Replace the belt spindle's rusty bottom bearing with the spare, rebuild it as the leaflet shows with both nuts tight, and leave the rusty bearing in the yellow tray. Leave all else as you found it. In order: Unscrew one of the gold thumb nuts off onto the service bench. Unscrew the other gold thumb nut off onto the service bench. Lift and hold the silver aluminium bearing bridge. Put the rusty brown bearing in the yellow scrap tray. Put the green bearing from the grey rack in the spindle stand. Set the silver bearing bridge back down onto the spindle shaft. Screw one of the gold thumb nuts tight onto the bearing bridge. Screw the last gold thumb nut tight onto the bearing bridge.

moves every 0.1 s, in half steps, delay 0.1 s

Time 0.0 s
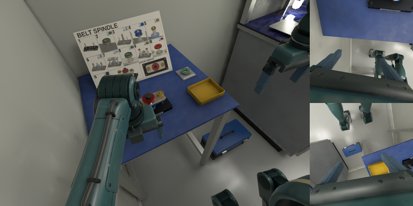C550 R585588328500600500405500470110e656549345 L484605296500600499596500529110e484557221

hold
B503497500
B510492500
B516487500
B515487500
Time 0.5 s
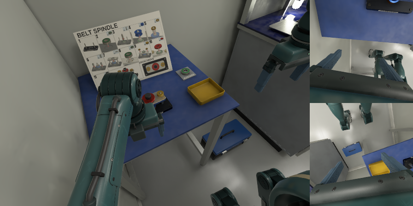C550 R587588331501600500405501470110e657549347 L486605299500600500596500529110e485557223

hold
hold
hold
hold
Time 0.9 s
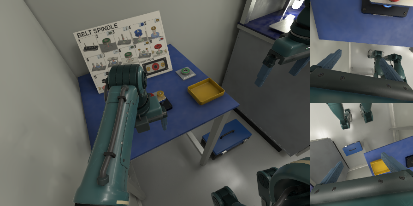C550 R588588334500600500405500470110e659549352 L487605302500600499596500529110e487557228

hold
hold
hold
R499504511500516500460 L500496500500500500468
R497508525500536500460 L500492500
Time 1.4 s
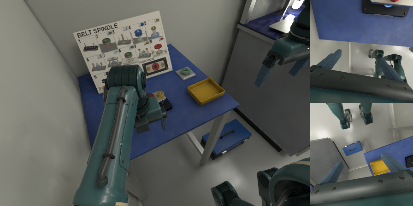C550 R588588334500600500405500470110e659549352 L487605302500600499596500529110e487557228

R492514545500564500460 L500484500
R489520560500590500460 L500478500
R489524570498604501460 L500476500
R489524576501610502464 L501476502
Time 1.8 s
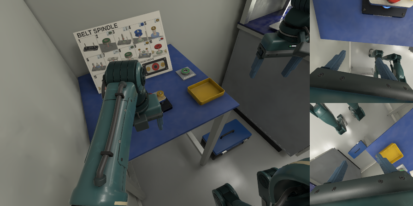C550 R587591344501600500401501517080e659549352 L487602302500600499596500529083e488555228

R489524576501612502500 L501476502
R488524574500612500500e490498498 L500478500
R488524574500612500500 L500482500
R489524576501612502500 L500490500
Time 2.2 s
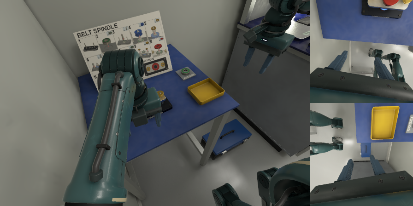C550 R584597362500600499458501591044e657550352 L487596302500600499596500529078e489551228

R489526576501612502500 L500496500
R488524574500610500500
R488522571500606500500
R488520566501598502500
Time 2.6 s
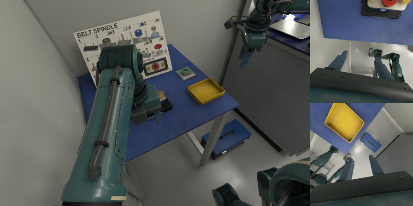C550 R582602377500600499531501595044e652552352 L487595302500600499596500529078e489550228

R492516550501574502500
R494510531501546502500
R498504514502522499500
hold
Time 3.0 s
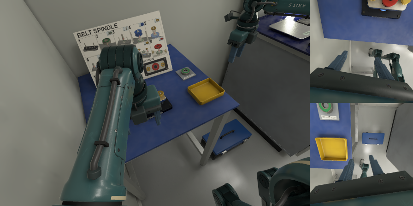C550 R581606388500600499578501563044e646555351 L487596302500600499596500529078e489550228

hold
hold
L500500500502500499500
L500502503504500499500
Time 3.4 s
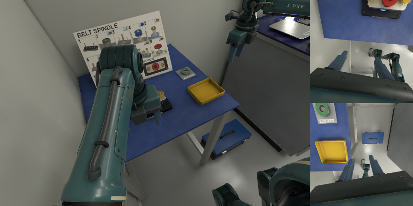C550 R581606388501600500580500560044e645555351 L487596302500600500596500529078e489551228

L500506510506500501500
L500510516507500499500
L499512521512498498500e499506498
L498514527516498500500e499508496
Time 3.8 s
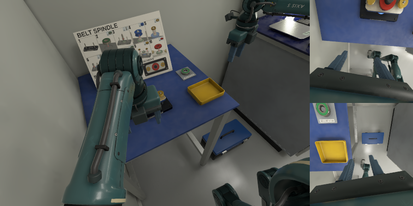C550 R581606388500600500580500561044e645555351 L487597305501600505596498529078e488552228

L499514531518498501500e498512497
L502516537520498499500e495518497
L504518543524498498500e495520497
L505518547527500499500e495522497
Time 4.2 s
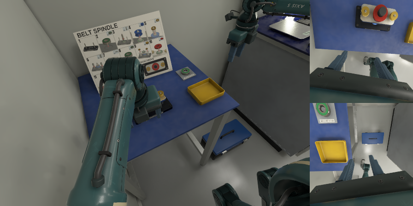C550 R581606388500600500580500561044e645555351 L488601314501598522595492530078e487556227

L506514552530500499500e493528495
L507510556533500497500e493530495
L509508559536500497500e495528497
L511502565539500497500e495528497
